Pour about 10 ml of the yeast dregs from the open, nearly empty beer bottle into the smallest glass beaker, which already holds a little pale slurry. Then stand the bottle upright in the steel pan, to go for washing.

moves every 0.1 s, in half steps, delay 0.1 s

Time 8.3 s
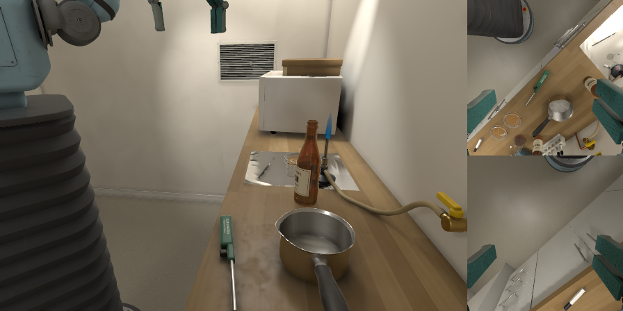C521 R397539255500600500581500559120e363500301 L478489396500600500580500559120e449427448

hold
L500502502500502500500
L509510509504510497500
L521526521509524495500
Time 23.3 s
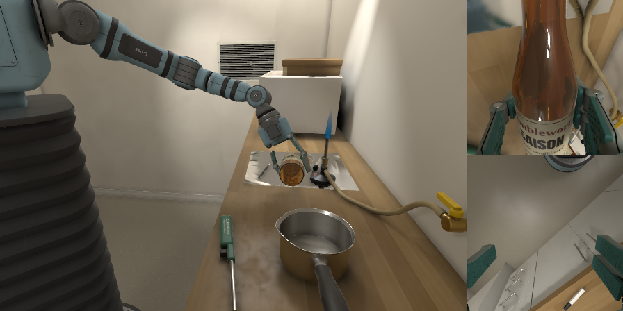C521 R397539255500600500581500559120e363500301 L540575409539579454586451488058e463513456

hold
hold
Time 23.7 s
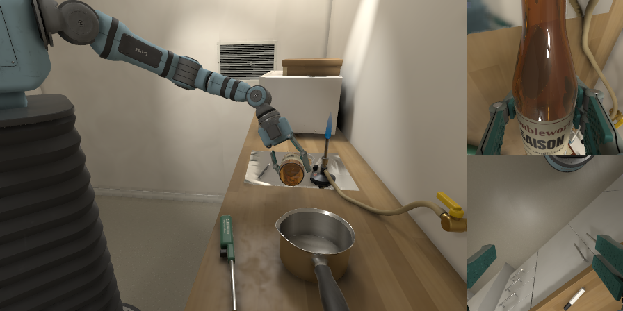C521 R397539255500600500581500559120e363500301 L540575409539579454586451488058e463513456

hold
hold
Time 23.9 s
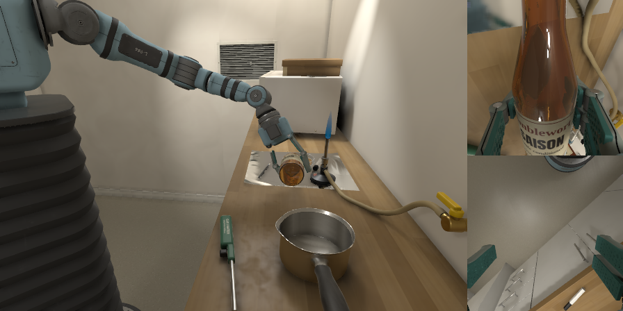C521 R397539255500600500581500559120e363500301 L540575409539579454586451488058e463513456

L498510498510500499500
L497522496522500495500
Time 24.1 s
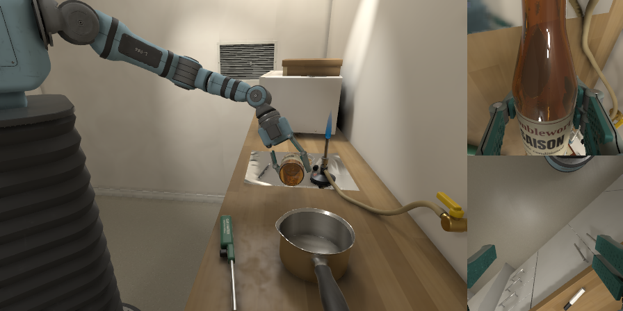C521 R397539255500600500581500559120e363500301 L540575409539579454586451488058e463513456

L499522494527500492500
L499514496529500490500
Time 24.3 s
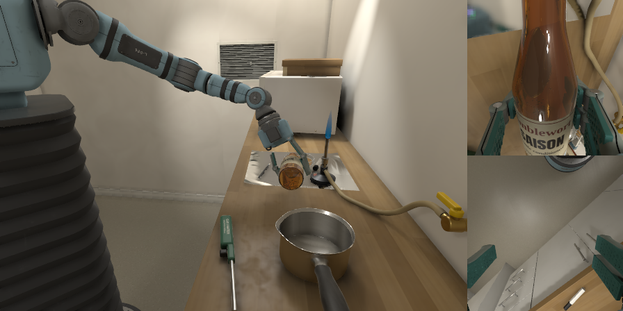C521 R397539256500600500581500559120e363500301 L540578408540582459586451485058e463515454

L499494494528500484500
L499476492525500478500
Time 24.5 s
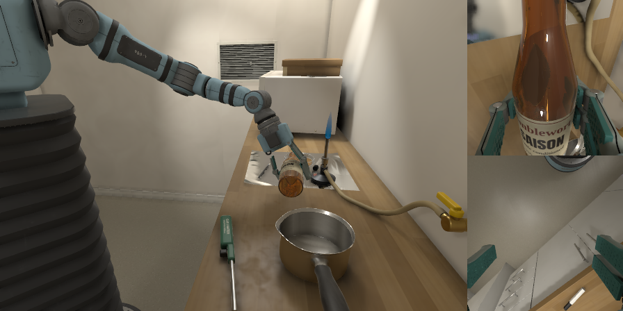C521 R397539255500600500581500559120e363500301 L540580408543585468584450479058e463518452

L496464486525504474500
L497460480524506471500
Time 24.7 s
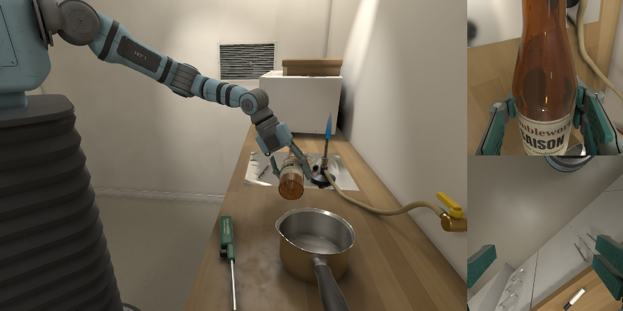C521 R397539255500600500581500559120e363500301 L540578407549584477580446475058e462518453

L499462476524506471500
L500464472524508471500
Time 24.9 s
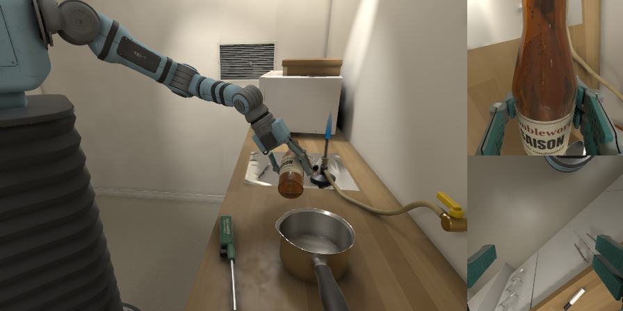C521 R397539255500600500581500559120e363500301 L540574406557581483574441468058e461519453

L500464470524508471500
L499462466526510470500
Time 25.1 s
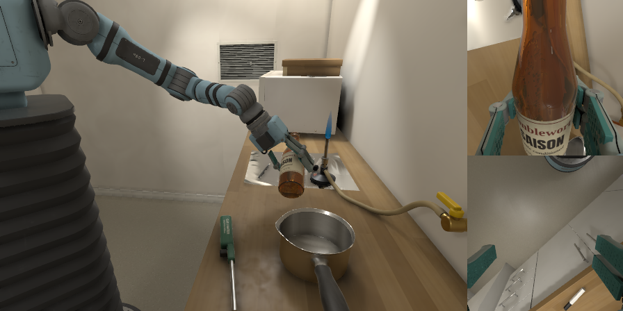C521 R397539255500600500581500559120e363500301 L540570403565576489567437461058e460522452

L499464464526510470500
L497464460526512470500
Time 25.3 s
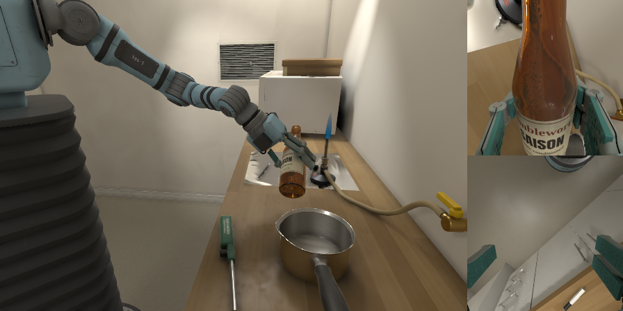C521 R397539255500600500581500559120e363500301 L540567400572569493559435452058e459525449

L496468458525512472500
L496466454527514474500
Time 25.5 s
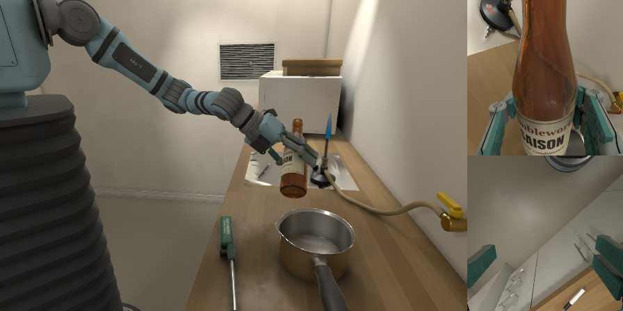C521 R397539255500600500581500559120e363500301 L540563396578562497550434444058e457530444

L496470452527516474500
L495470450527518474500
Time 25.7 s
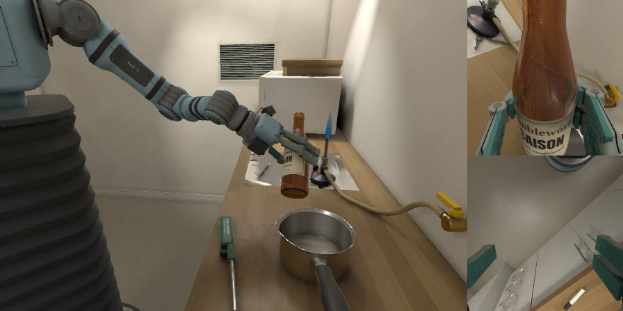C521 R397539255500600500581500559120e363500301 L540560391583555499541436435058e455534439

L497472450527518476500
L495474448527518476500
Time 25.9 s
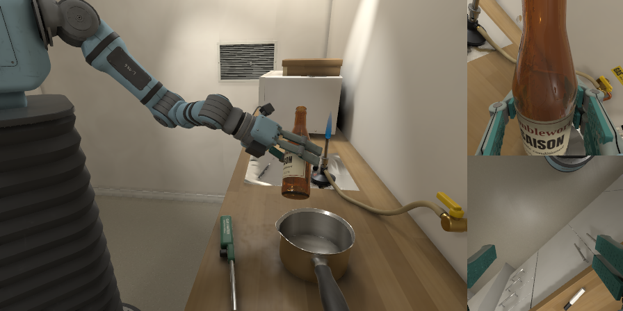C521 R397539255500600500581500559120e363500301 L540557386588547498531440427058e452538434

L495476446527520478500
L495476444527520478500
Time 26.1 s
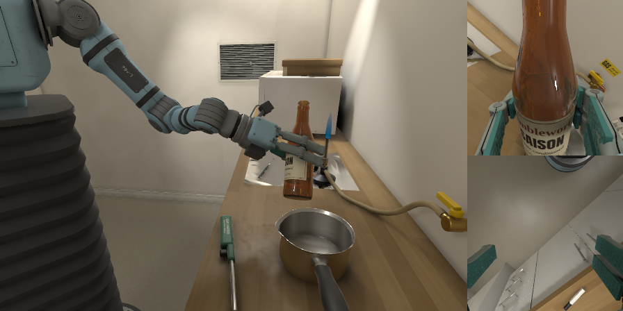C521 R397539255500600500581500559120e363500301 L540554381591541498522445419058e450540429

L495480444526520480500
L495482444528522482500
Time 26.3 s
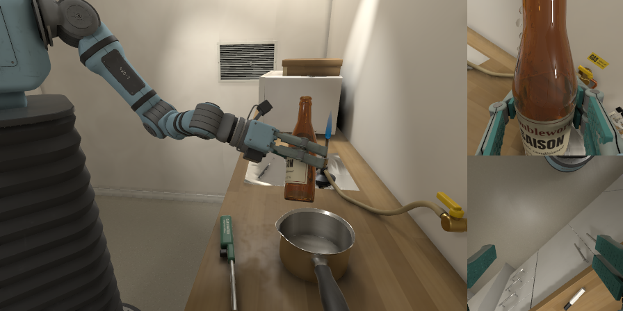C521 R397539255500600500581500559120e363500301 L539552375594534495512453413058e448542424

L495484444528524484500
L495486444528524484500
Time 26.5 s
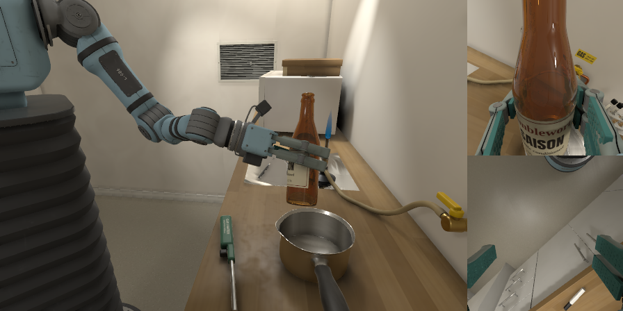C521 R397539255500600500581500559120e363500301 L539550369595529492503462408058e446543420

L495490446528524486500
L495494448529524488500
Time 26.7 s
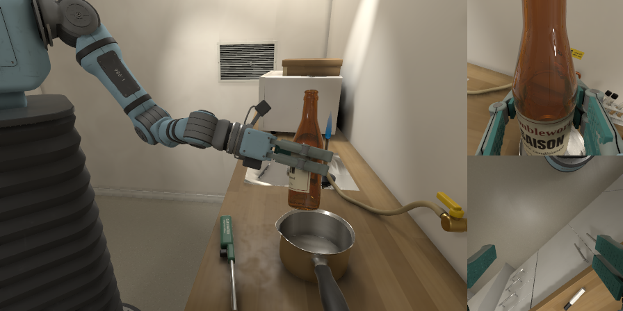C521 R397539255500600500581500559120e363500301 L539549363596524487494472404058e445544417

L496496452527524490500
L494502456527522490500
